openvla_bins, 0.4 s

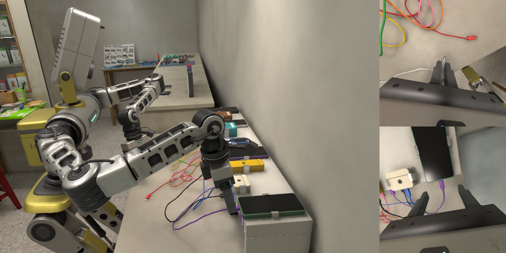R 99 181 702, 27 89 36, 5 37 -93, 72. L -183 161 1101, 26 94 20, -62 32 -72, 9. Base. Camera 610, -6 -93 -37

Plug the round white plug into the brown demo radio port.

109 111 118 128 129 125 255 132 81 157 128 108 120 0 128 128 128
